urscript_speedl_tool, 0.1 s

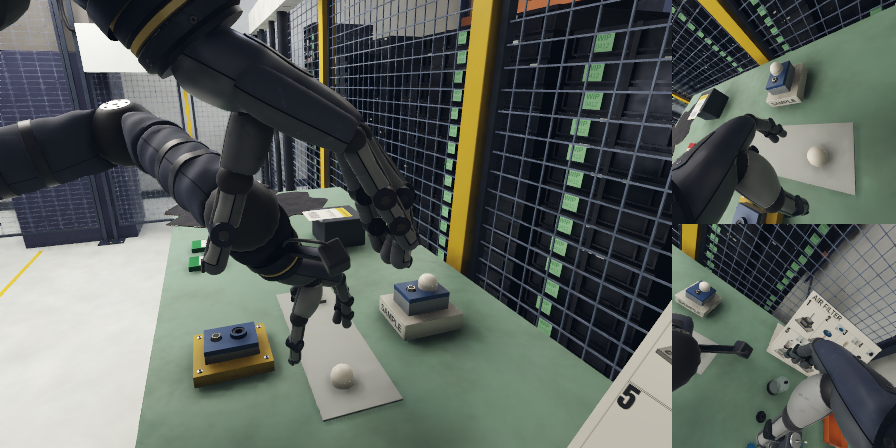R -22 105 245, 0 100 0, 97 0 25, 96, tips 15 -12 123, 21 106 124, 4 106 125, -13 107 122, -28 104 102. L -21 318 444, -1 100 0, -59 -1 -81, 87, tips 15 4 124, 24 -97 126, 7 -97 125, -10 -41 66, -21 -39 60. Camera 390, 0 34 94, 100 0 0

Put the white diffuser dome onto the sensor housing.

speedl(in_tool([0.000, 0.001, 0.000, 0.00, 0.00, 0.00]), a=5) # right
rq_move(0) # right
set_thumb([0.000, 0.000, 0.000]) # right
set_index([0.000, 0.000, 0.000]) # right
set_middle([0.000, 0.000, 0.000]) # right
set_ring([0.000, 0.000, 0.000]) # right
set_little([0.000, 0.000, 0.000]) # right
speedl(in_tool([0.066, -0.011, 0.079, -0.01, -0.02, -0.17]), a=5) # left
rq_move(24) # left
set_thumb([0.000, 0.000, 0.000]) # left
set_index([0.000, 0.000, 0.000]) # left
set_middle([0.000, 0.000, 0.000]) # left
set_ring([0.000, 0.000, 0.000]) # left
set_little([0.000, 0.000, 0.000]) # left
